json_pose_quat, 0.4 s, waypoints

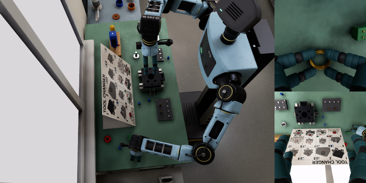R 408 57 1284, 0 0 -100, 0 100 0, 112, tips 19 -66 131, 19 66 131, -19 66 131, -19 -66 131. L 493 372 837, 0 -1 -100, -25 -97 1, 12, tips 19 14 108, 19 -14 108, -19 -15 109, -19 15 108. Base. Camera 482 577 2106, -1 -41 -91, -100 8 -2
{"right": {"position": [0.408, 0.057, 1.284], "rotation": [0.001, 0.000, -1.000, 0.001], "gripper": 0.112, "thumb": [0.019, -0.066, 0.131], "index": [0.019, 0.066, 0.131], "middle": [-0.019, 0.066, 0.131], "ring": [-0.019, -0.066, 0.131]}, "left": {"position": [0.493, 0.372, 0.837], "rotation": [0.003, 0.992, -0.126, -0.001], "gripper": 0.012, "thumb": [0.019, 0.014, 0.108], "index": [0.019, -0.014, 0.108], "middle": [-0.019, -0.015, 0.109], "ring": [-0.019, 0.015, 0.108]}, "base": [0.000, 0.000, 0.000]}

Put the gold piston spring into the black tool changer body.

{"right": {"position": [0.408, 0.056, 1.284], "rotation": [0.000, 0.000, -1.000, 0.001]}, "left": {"position": [0.493, 0.372, 0.845], "rotation": [-0.002, 0.992, -0.122, 0.000], "gripper": 0.008, "thumb": [0.019, 0.012, 0.107], "index": [0.019, -0.013, 0.108], "middle": [-0.019, -0.012, 0.107], "ring": [-0.019, 0.013, 0.108]}}
